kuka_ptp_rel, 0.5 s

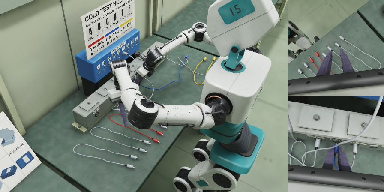R joints 95 13 -102 85 70 -72 77, 583 -18 78, 43 0 -90, 0 -100 0, 14. L joints 129 53 -125 101 -64 106 10, 370 347 200, -32 19 -93, 50 86 0, 27. Torso joints 299. Base. Camera -123 986 1103, 40 -61 -68, -83 -56 1

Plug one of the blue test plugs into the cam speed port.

R: PTP_REL {A1 -0.34, A2 -0.66, A3 0.19, A4 -2.04, A5 0.24, A6 0.33, A7 -1.37}
R: GRIP(0.3)
L: PTP_REL {A1 -0.12, A2 -0.02, A3 -0.03, A4 -0.10, A5 -0.06, A6 -0.07, A7 -0.10}
